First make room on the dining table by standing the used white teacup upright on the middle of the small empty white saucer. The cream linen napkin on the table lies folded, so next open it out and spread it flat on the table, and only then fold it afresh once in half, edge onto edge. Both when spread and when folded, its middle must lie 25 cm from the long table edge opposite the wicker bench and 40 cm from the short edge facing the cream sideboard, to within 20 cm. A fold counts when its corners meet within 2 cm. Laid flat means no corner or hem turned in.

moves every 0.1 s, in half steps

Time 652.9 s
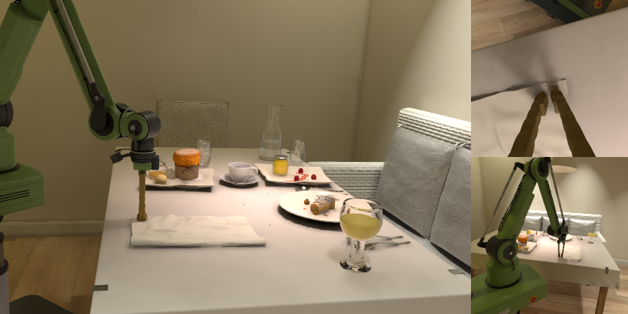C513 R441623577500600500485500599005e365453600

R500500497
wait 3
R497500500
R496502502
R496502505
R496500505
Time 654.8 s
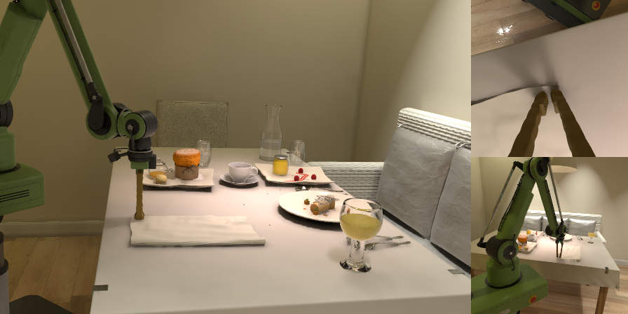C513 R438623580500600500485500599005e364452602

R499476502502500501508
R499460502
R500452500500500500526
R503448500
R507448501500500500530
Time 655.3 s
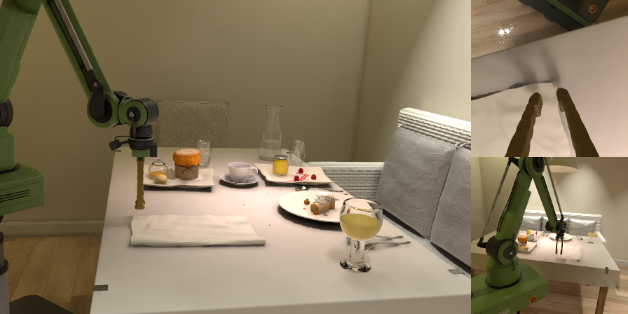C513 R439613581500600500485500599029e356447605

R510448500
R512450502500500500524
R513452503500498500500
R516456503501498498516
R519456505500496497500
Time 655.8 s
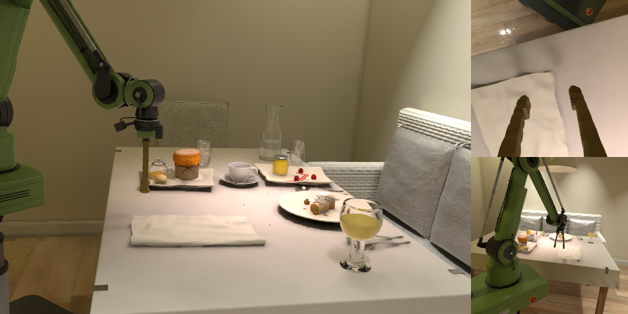C513 R442601582499600500484499599069e347444608

R521454506498496499513
R524454509500496500500
R525456510501498498512
R527460511501498498500
R527462514500496500506
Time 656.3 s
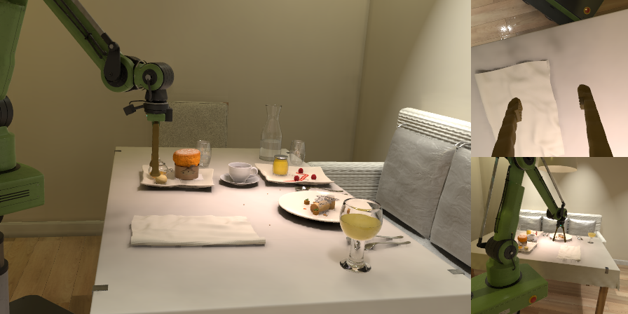C513 R449589585500600500481500598092e342442611

R524470512
R517480508
R509490502
hold
hold
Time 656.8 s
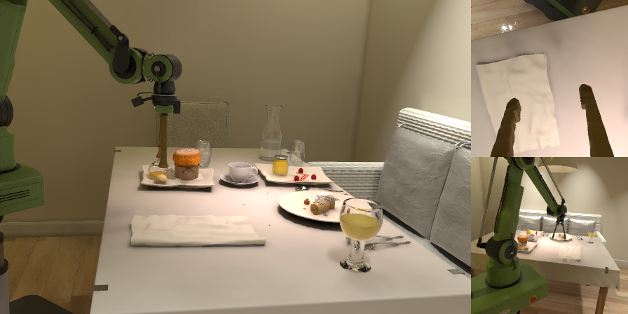C513 R453585587500600500479500598096e342441612

hold
hold
hold
hold
hold
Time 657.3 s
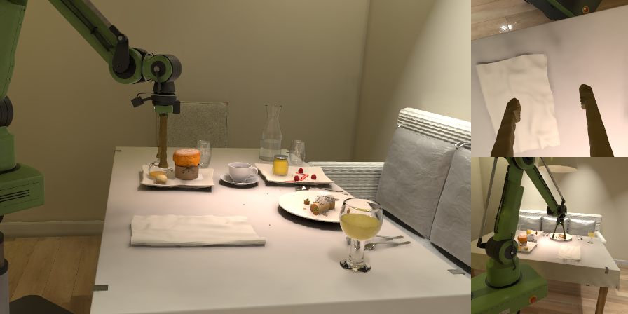C513 R453585587500600500479500598096e342441612

hold
hold
hold
hold
hold
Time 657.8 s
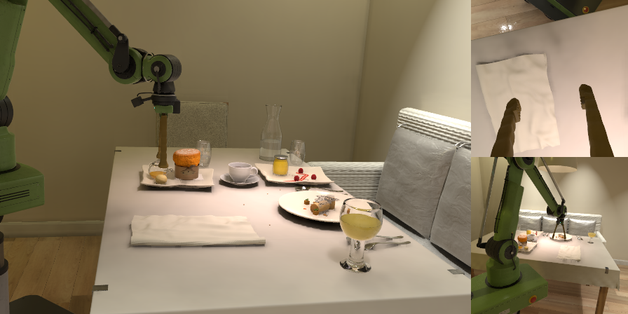C513 R453585587500600500479500598096e342441612

done
